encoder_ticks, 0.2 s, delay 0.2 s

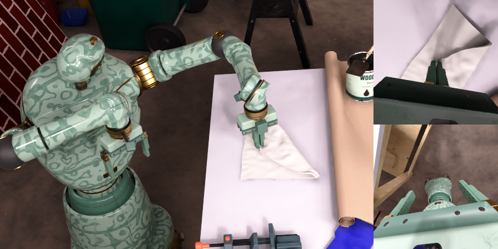R joints 145 20 -96 94 -94 117 -145, 472 -53 1056, 0 0 -100, 0 -100 0, 110. L joints 138 43 -113 77 147 -113 46, 613 317 968, 1 1 -100, 35 93 2, 3. Torso joints 162. Camera 1564 -522 2188, -64 40 -66, 62 77 -13
3701,2274,961,3117,984,3380,396,110,3613,2538,759,2925,3726,760,2577,3,162

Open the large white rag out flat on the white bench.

3702,2274,962,3118,984,3380,396,110,3634,2534,760,2903,3742,730,2574,0,162
